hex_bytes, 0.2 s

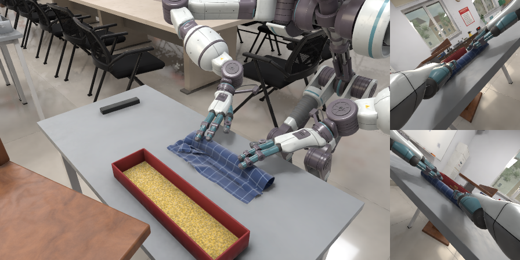R 64 604 868, -17 93 -33, -42 -37 -83, 36, tips 72 128 92, 37 178 119, 6 190 126. L 222 603 688, -36 93 -12, 88 38 30, 35, tips 72 -128 92, 37 -178 119, 6 -189 126. Base. Camera 1363, -1 55 84, 100 2 0

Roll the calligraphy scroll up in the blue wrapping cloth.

8047F9804800800800B328008008008008008008008008007FE805806800800800B3E800800800800800800800800800800800800
